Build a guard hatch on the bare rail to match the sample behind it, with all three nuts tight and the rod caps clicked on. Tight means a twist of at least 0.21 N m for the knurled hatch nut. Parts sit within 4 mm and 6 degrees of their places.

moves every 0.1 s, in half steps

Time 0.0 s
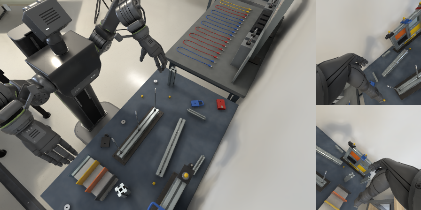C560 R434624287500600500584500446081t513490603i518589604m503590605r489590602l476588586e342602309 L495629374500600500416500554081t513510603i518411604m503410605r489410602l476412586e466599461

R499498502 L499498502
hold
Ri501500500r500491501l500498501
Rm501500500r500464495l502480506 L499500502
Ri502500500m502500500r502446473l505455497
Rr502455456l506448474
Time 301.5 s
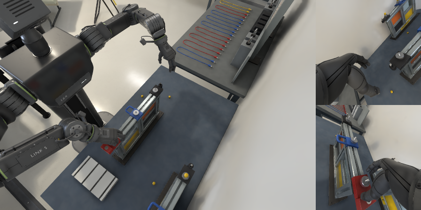C560 R456677310501600500599499517055t504506603i520573605m505573605r492534555l482533550e381611255 L512660402500600500427500568062t513498604i520424605m505423605r492467556l482467550e464642481

Rt506500501
hold
hold
hold
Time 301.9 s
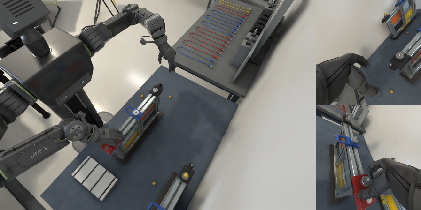C560 R456677310501600500599499517055t513506605i520573605m505573605r492534555l482533550e381611255 L512660402500600500427500568062t513498604i520424605m505423605r492467556l482467550e464642481

R514500504500486500500
R527504509500476500500e527490509
R527504522500478500500
R520502534500488500500
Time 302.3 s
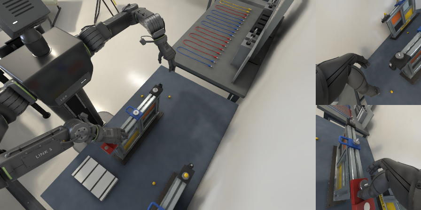C560 R460678312500600500596500527056t513504605i520573605m505573605r492534555l482533550e385610257 L512660402500600500427500568062t513498604i520424605m505423605r492467556l482467550e464642481

R522498533t500502500
R529498523t501506500
R535498500t500508500
R534498480t498510500
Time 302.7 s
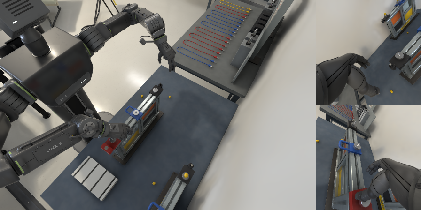C560 R464678316500600500596500529060t517500604i520573605m505573605r492534555l482533550e392609259 L512660402500600500427500568062t513498604i520424605m505423605r492467556l482467550e464642481

R520498461t495510500
R503500451t491510500
R483500455t486507500
R470502467t479503500
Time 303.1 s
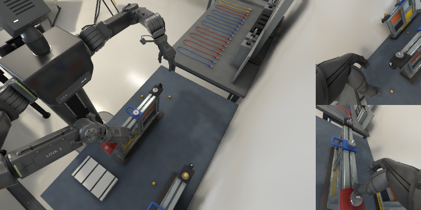C560 R466677312500600500596500528047t532514603i520573605m505573605r492534555l482533550e389610257 L512660403500600500427500568062t513498604i520424605m505423605r492467556l482467550e464642481

R463502486t474497501e469498492
R459504501500500500500t473488501e478496496
R452504501500510500500t472480501
R448500492500522500500t474472500
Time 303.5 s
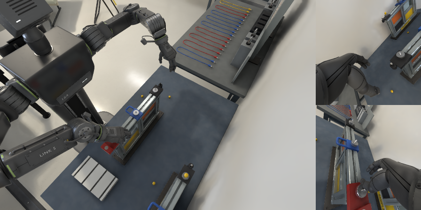C560 R461677312500600500597500526028t520533601i520573605m505573605r492534555l482533550e385610257 L513660403499600500427500568062t513498604i520424605m505423605r492467556l482467550e464641481

R454498486500520500500t474464500
Rt474453499
Rt473444498
Rt473438496
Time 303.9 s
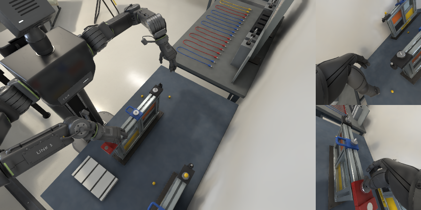C560 R459677313500600500598500517019t517542599i520573605m505573605r492534555l482533550e382611256 L513660403499600500427500568062t513498604i520424605m505423605r492467556l482467550e464642481

Rt474437495
R476498482t473438494
Rt474438494
Rt474439494
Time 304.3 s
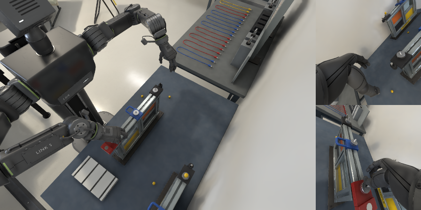C560 R459677312501600500598499517019t517542601i520573605m505573605r492534555l482533550e382611256 L513660403499600500427500568062t513498604i520424605m505423605r492467556l482467550e464642481

Rt475439494
hold
Rt475438494
Rt475438494
hold
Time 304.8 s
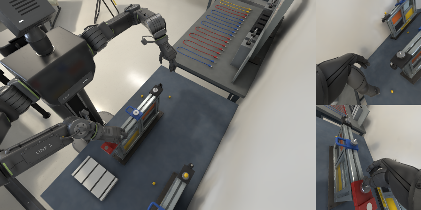C560 R459677312501600500598499517019t518542600i520573605m505573605r492534555l482533550e382611256 L513660403499600500427500568062t513498604i520424605m505423605r492467556l482467550e464642481

hold
Rt475439495
hold
Rt475440495
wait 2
Rt476441496
hold
Rt480457502i498494500m498494500
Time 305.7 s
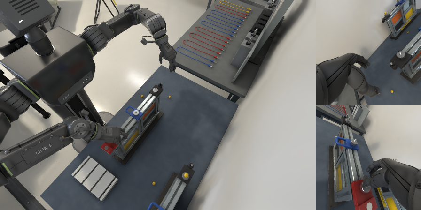C560 R459677312500600500598499517018t518542600i520573605m505573605r492534555l482533550e382611256 L513660403499600500427500568062t513498604i520424605m505423605r492467556l482467550e464642481

Rt490494502i498488501m498488501
Rt495511494i499490502m498489502
Rt494511493i500490501m499489501
Rt492508493i499488499m500488499
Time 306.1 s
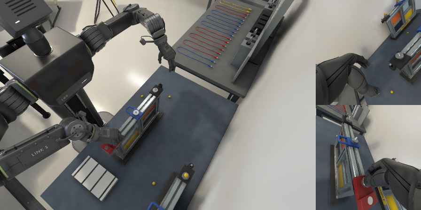C560 R455677311500600500599500517000t519554593i518562607m503561607r492534555l482533550e380611255 L511659402500600500427500568062t513498604i520424605m505423605r492467556l482467550e464642481

Rt492503495i499488498m500489498
Rt492495502i499486498m501486497
R499502498t493489507i499485497m501486496
Rt499492507i499487497m501486495
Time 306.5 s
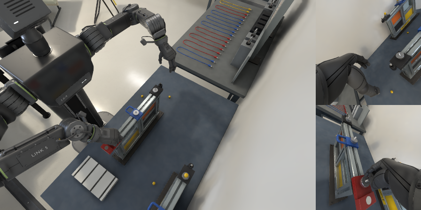C560 R456677310500600500599500517000t510554591i518554606m503552606r492534555l482533550e381610256 L512660402499600500427500568062t513498604i520424605m505423605r492467556l482467550e464642481

Rt502494508i499486496m501485494
Rt505495507i499486495m500494498
Rt508496505i500486494m500497498
Rt509493505i500487495m500498498
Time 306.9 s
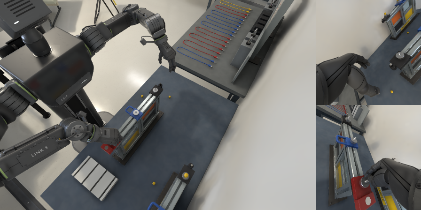C560 R457677310500600500599500517000t511552596i518552606m503552607r492534555l482533550e381610256 L512660402500600500427500568062t513498604i520424605m505423605r492467556l482467550e464642481

Rt510489505
R487502499500504500500t510484506i498486495
R477504500500524500500t508481506i497486494
R465506500500546500500t507477507
